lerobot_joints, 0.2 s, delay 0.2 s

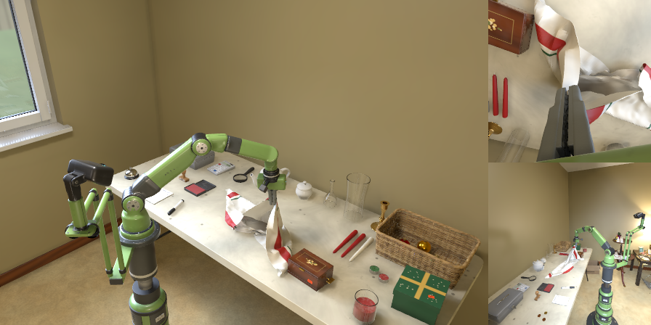R joints -10 47 63 -21 77 92, 536 94 243, 8 2 -100, -97 24 -7, 2. Camera 363 -1301 1153, 3 89 -45, 100 -4 0
{"j1.pos": -9.8, "j2.pos": 47.3, "j3.pos": 62.5, "j4.pos": -21.3, "j5.pos": 77.2, "j6.pos": 91.9, "grip.pos": 2}

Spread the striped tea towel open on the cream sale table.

{"j1.pos": -10.2, "j2.pos": 48.1, "j3.pos": 58.9, "j4.pos": -22.5, "j5.pos": 80.2, "j6.pos": 92.3, "grip.pos": 1}
